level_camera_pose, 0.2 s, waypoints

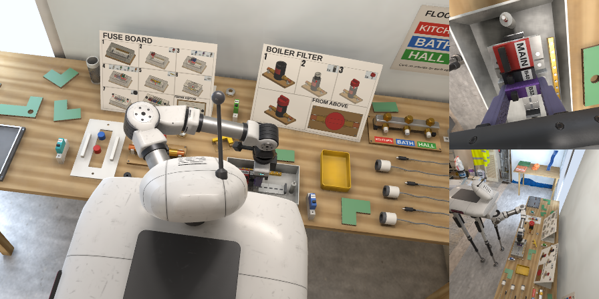R 177 1297 773, 0 100 0, 11 0 99, 44. Base. Camera 2237, 4 83 56, 100 -5 0
R544824443500600500511500599044 B500500500

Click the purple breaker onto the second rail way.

R544827443500600500511500599034
